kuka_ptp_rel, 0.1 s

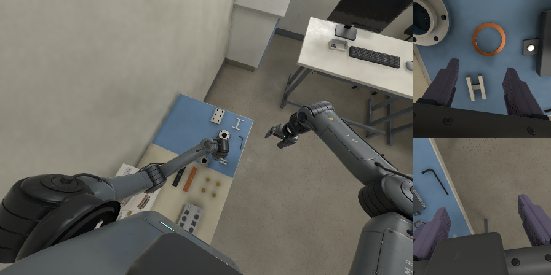R joints 84 21 -111 62 -67 6 134, 587 -195 232, 0 0 -100, 0 -100 0, 94. L joints 10 1 -29 73 -32 -80 -43, 407 45 46, 0 0 -100, 97 -24 0, 60. Torso joints 648. Base. Camera 207 25 933, 29 16 -94, 47 -88 0

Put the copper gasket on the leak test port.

L: PTP_REL {A1 -0.47, A2 -0.08, A3 0.52, A4 0.44, A5 1.54, A6 -0.22, A7 1.80}
